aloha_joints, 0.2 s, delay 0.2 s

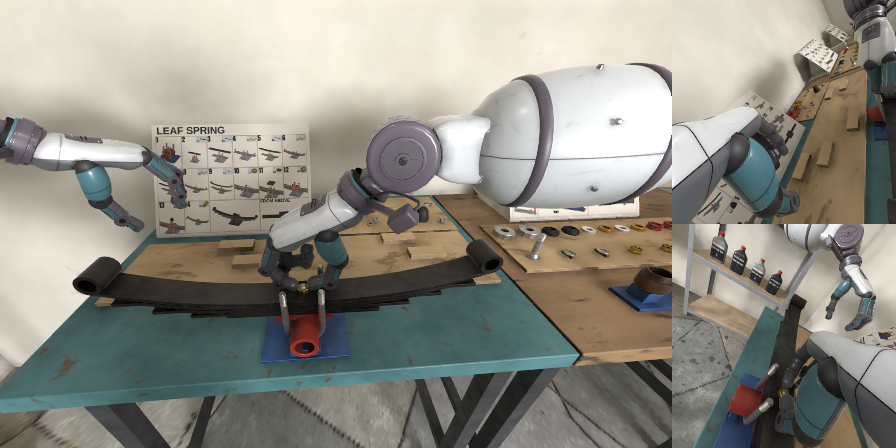R joints 147 45 -103 124 107 -43 -5, 575 26 96, 0 7 -100, 17 98 7, 3, tips 21 41 133, 28 73 135, 9 55 79. L joints -23 105 70 110 116 -46 -20, 718 298 170, 17 -20 -96, -63 73 -26, 57, tips 21 -19 153, 30 -97 155, 6 -96 155. Torso joints 274. Base. Head -4 31. Camera 269 -6 396, 85 -6 -52, -7 -100 0
[-0.407, 1.841, 1.222, 1.927, 2.031, -0.798, -0.349, 0.48, 0.021, -0.019, 0.153, 0.030, -0.097, 0.155, 0.006, -0.096, 0.155, 2.562, 0.789, -1.792, 2.171, 1.861, -0.751, -0.089, 0.03, 0.021, 0.041, 0.133, 0.028, 0.073, 0.135, 0.009, 0.055, 0.079, 0.274, 0.000, 0.000, 0.000, -0.070, 0.542]

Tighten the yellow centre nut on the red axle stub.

[-0.406, 1.841, 1.222, 1.928, 2.029, -0.799, -0.348, 0.48, 0.021, -0.019, 0.153, 0.030, -0.097, 0.155, 0.006, -0.096, 0.155, 2.643, 0.789, -1.871, 2.243, 1.637, -0.701, 0.281, 0.00, 0.026, 0.059, 0.124, 0.030, 0.057, 0.126, 0.009, 0.056, 0.079, 0.274, 0.000, 0.000, 0.000, -0.069, 0.542]
